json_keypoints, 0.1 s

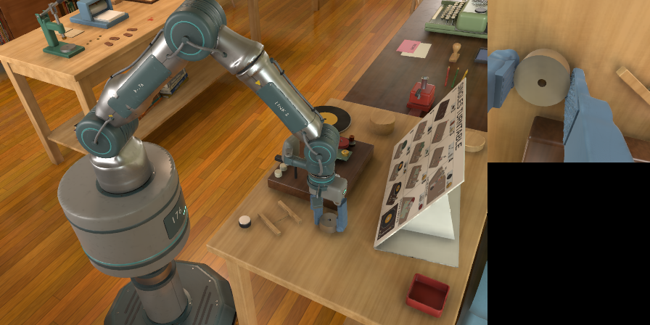R 592 -20 17, 0 0 -100, -95 33 0, 49. Base. Camera 662 -810 876, -24 73 -63, 97 23 -10
{"arm": {"points": [592.8, -20.0, 137.4, 625.0, -31.0, 17.3, 559.7, -8.4, 17.6]}, "base": [0.0, 0.0, 0.000]}

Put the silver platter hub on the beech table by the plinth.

{"arm": {"points": [591.8, -18.8, 135.4, 631.7, -32.5, 15.4, 552.1, -4.9, 15.4]}}
